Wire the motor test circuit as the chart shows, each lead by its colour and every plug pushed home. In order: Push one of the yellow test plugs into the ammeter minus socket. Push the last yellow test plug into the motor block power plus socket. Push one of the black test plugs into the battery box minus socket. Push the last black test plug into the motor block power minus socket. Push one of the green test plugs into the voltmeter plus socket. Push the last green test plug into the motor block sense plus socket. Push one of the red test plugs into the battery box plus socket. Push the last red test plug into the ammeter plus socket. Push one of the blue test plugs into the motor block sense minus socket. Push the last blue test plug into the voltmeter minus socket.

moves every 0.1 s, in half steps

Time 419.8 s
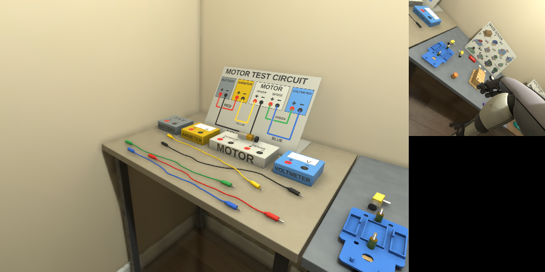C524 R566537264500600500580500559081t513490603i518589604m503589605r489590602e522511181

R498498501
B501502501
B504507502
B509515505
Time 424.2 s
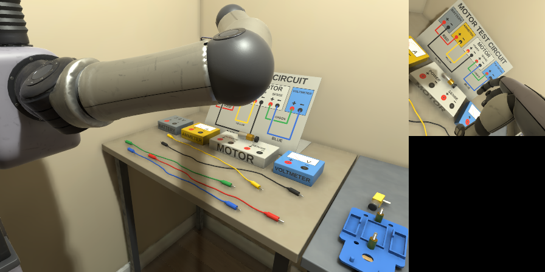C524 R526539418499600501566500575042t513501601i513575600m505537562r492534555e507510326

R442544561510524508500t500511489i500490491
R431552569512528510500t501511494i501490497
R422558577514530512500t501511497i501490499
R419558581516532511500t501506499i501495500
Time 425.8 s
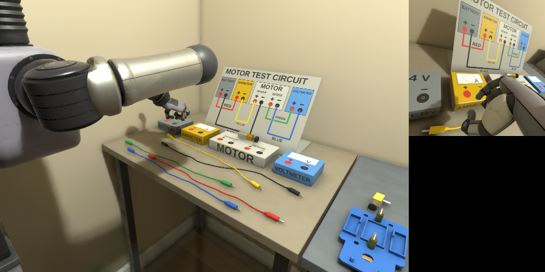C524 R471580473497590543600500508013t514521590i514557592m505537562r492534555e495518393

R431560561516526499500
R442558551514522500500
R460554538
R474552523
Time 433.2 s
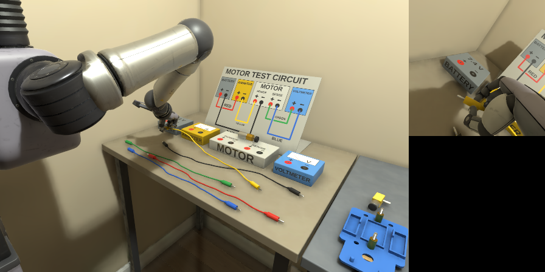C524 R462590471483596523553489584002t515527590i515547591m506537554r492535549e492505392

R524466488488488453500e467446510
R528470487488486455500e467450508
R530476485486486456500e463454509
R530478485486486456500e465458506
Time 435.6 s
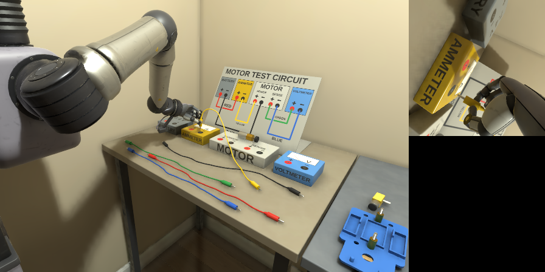C524 R498581471588547491510501600002t515528590i515547591m506538553r492536547e470500406

hold
R498498500502500500500
hold
hold
hold
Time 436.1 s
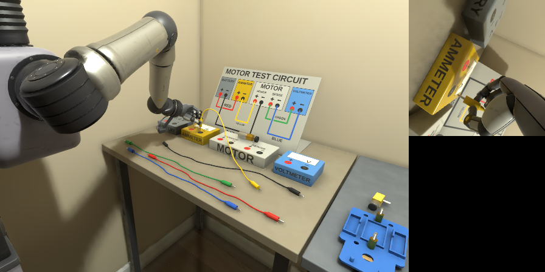C524 R498581471588547491510500600002t515528590i515547591m506538553r492536547e470500406

R495506497507500493500
R495512495512500488500e500524510
R493514495512500488500e507528507
R495512497e516526501
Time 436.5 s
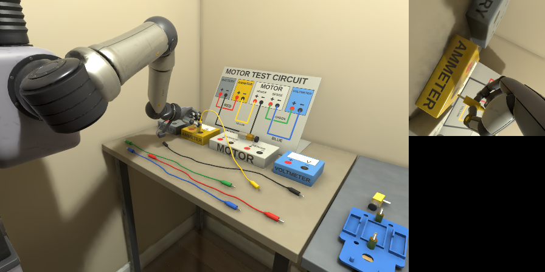C524 R498582471590542494510494599002t515528590i515547591m506538553r492536547e470503407

R498510498e512518500
R498510500
R500512500
R500512500
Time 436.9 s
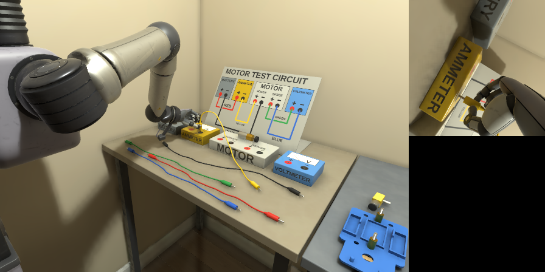C524 R498584471591542494510493599002t515528590i515547591m506538553r492536547e472506408

hold
Rt500507497
Rt501508496i502492495
Rt501510496i502491495
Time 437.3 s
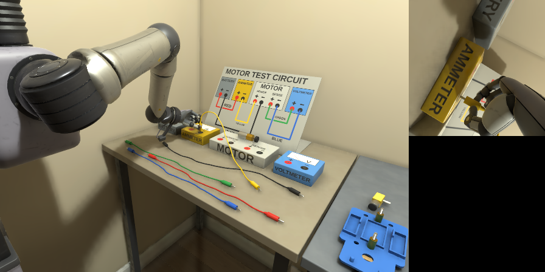C524 R498585471591542494510493599002t514528590i516547591m506538553r492536547e472507408

Rt502511495i502489494
Rt502512494i502488493
Rt503514493i502486491
R498510498t503517490i503483488
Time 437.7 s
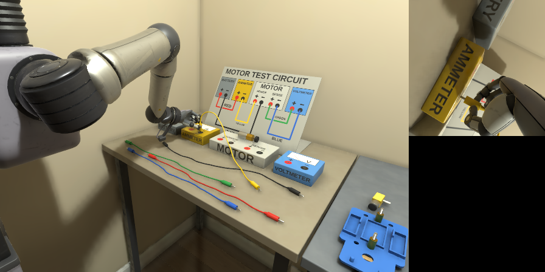C524 R498585471591542494510493599001t514528590i515547591m506538553r492536547e472507408

R500516498t503518490
R500520498t503519489i504483488
R500524498
R498524498
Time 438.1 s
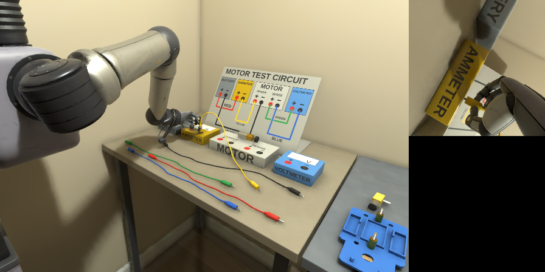C524 R498587471591541494510493599001t513529589i516547591m506538553r492536547e472508408

R498524498
R498518498
R498520498
hold
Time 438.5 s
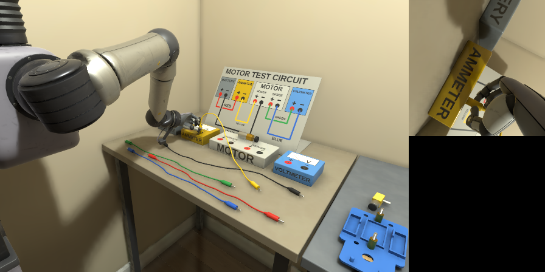C524 R498588471591541494510492599000t512529589i516547591m506538553r492536547e471510409

hold
hold
R500510498
R500504498t504514493i503486492
R500500498t501505498i501495498
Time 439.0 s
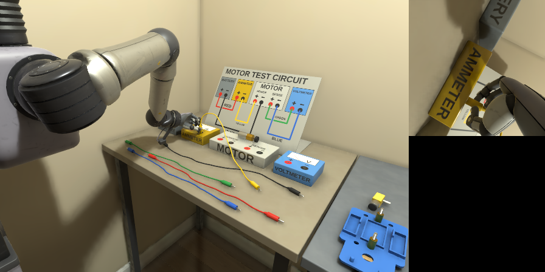C524 R498588471591542494510493599001t512529589i515547591m506538553r492536547e472510409

R500500498t500499500i500501500
R500500498t500498500i500502500
R498496498t500497500i500502499
R484488499t500496501i500503499
